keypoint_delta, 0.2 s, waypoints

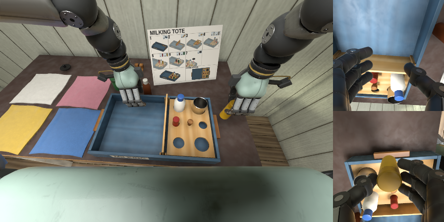R 240 348 242, 3 100 0, -6 0 -100, 33, tips 0 -25 145, 23 23 146, 0 26 147, -23 22 146. L -110 370 298, 17 99 -1, 6 0 100, 50, tips 0 34 145, 23 -33 147, 0 -33 147, -23 -33 147. Base. Head 0 58. Camera 1367, 0 85 53, 100 0 0

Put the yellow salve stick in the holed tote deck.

R483508499499501495500501504t500502499i500499500m500498500r500499500 L473502533492502505491502496t500503500i500497500m500497500r500497500 B500500500
